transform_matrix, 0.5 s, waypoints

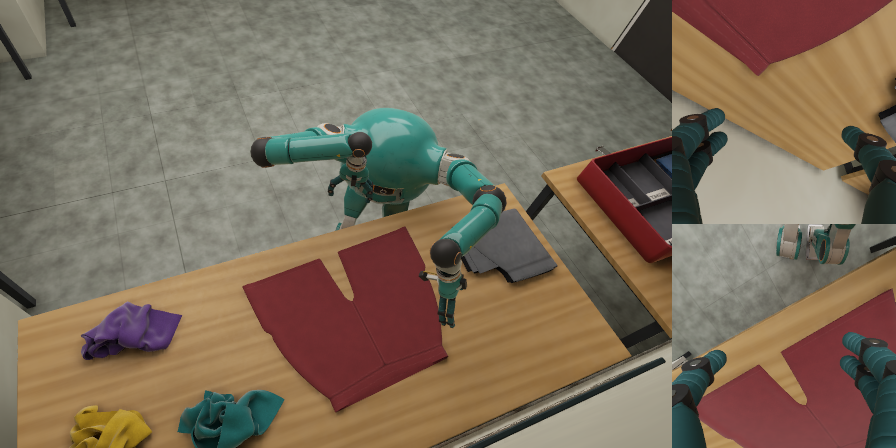R 338 -96 1013, 0 -1 -100, -16 99 -1, 105, tips 0 -62 146, 12 60 147, -12 60 147. L 639 273 1033, 7 39 -92, -98 21 2, 105, tips 0 62 146, 12 -60 147, -12 -60 147. Base. Camera 1202 -22 2130, -55 -7 -83, -24 97 8
right matrix: -0.987 -0.160 -0.002 0.338 -0.160 0.987 -0.006 -0.096 0.003 -0.006 -1.000 1.013; gripper: 0.105; thumb: 0.000 -0.062 0.146; index: 0.012 0.060 0.147; middle: -0.012 0.060 0.147
left matrix: -0.199 -0.978 0.065 0.639 -0.897 0.209 0.391 0.273 -0.396 0.019 -0.918 1.033; gripper: 0.105; thumb: 0.000 0.062 0.146; index: 0.012 -0.060 0.147; middle: -0.012 -0.060 0.147
base: 0.000 0.000 0.000

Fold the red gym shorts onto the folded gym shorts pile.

right matrix: -0.925 -0.381 -0.002 0.339 -0.381 0.925 0.008 -0.011 -0.001 0.008 -1.000 0.987; gripper: 0.073; thumb: 0.000 -0.048 0.146; index: 0.012 0.039 0.147; middle: -0.012 0.039 0.147
left matrix: -0.437 -0.894 0.104 0.660 -0.867 0.449 0.217 0.281 -0.241 0.005 -0.971 0.992; gripper: 0.074; thumb: 0.000 0.049 0.146; index: 0.012 -0.039 0.147; middle: -0.012 -0.039 0.147
